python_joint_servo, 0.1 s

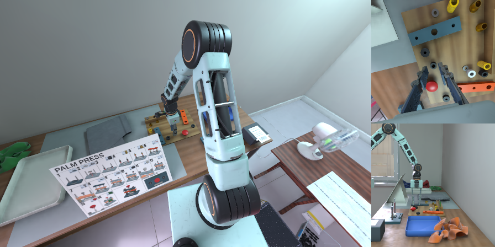R joints 0 42 15 109 -20 31 -74, 486 94 60, 0 0 -100, 98 20 0, 34. Torso joints 405. Base. Camera -6 119 736, 62 -13 -78, -21 -98 0
arm.servo_j([0.003, 0.740, 0.257, 1.906, -0.343, 0.538, -1.284])
arm.gripper.move(0.034)
torso.move(0.405)
base.move(0.000, 0.000, 0.000)

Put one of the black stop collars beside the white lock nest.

arm.servo_j([0.000, 0.747, 0.254, 1.903, -0.344, 0.533, -1.280])
